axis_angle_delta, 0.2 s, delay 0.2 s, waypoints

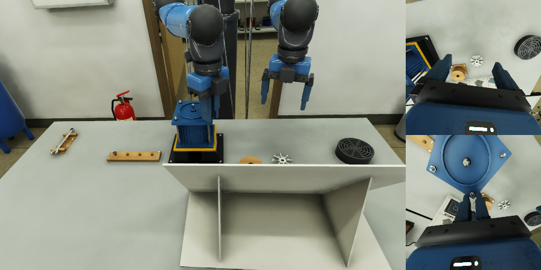R 519 -31 171, 0 0 -100, -70 71 0, 15. L 460 171 169, 0 0 -100, 34 94 0, 94. Camera 1042 -4 525, -78 -7 -63, -5 100 -6

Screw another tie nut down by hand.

right position: -0.2 0.2 0.0; rotation: 0.00 0.00 1.00 23.6
left position: -0.1 0.0 0.0; rotation: -0.34 -0.41 0.85 0.2
